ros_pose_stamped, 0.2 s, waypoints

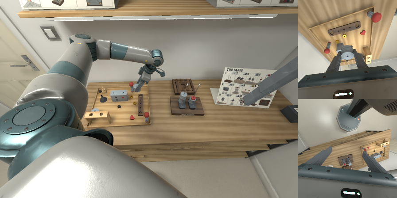R 410 -106 1360, -4 19 -98, -26 95 19, 128. L 526 448 1008, -25 40 -88, -85 -52 0, 48. Base. Head 36 51. Camera 117 46 1583, 51 37 -78, 59 -81 0
right_pose: {position: {x: 0.4096, y: -0.1064, z: 1.3602}, orientation: {x: 0.132, y: -0.986, z: -0.098, w: 0.005}}
right_gripper: {position: 0.1280}
left_pose: {position: {x: 0.5261, y: 0.4484, z: 1.0079}, orientation: {x: -0.847, y: 0.474, z: 0.211, w: 0.117}}
left_gripper: {position: 0.0479}
base: {forward: 0.0000, left: 0.0000, turn_left: 0.000}
head: {pan: 0.634, tilt: 0.888}

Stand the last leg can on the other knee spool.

left_pose: {position: {x: 0.6052, y: 0.3576, z: 1.0479}, orientation: {x: -0.693, y: 0.679, z: 0.173, w: 0.169}}
left_gripper: {position: 0.0380}
base: {forward: 0.0000, left: 0.0004, turn_left: -0.001}
head: {pan: 0.624, tilt: 0.886}
